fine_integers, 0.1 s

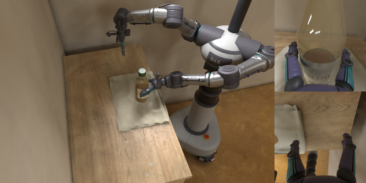R 273 -449 1015, 2 -7 -100, -67 -74 4, 83, tips 0 -50 96, 8 50 97, -8 49 97. L 413 -257 971, 66 -75 -8, -75 -66 0, 83, tips 0 50 96, 8 -50 97, -8 -49 97. Camera 1003 78 1790, -54 -32 -78, -51 86 0
27304,-44859,101542,28783,-11114,705,8320,0,-5003,9619,760,4964,9692,-760,4884,9652,41272,-25689,97077,18026,-8070,16544,8320,0,5026,9615,760,-4972,9705,-760,-4921,9698

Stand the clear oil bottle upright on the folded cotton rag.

27307,-44864,101542,28782,-11113,707,8320,0,-4985,9583,760,4958,9697,-760,4942,9628,39956,-24243,97187,18000,-8056,16560,8319,0,4997,9642,760,-4960,9713,-760,-4910,9706
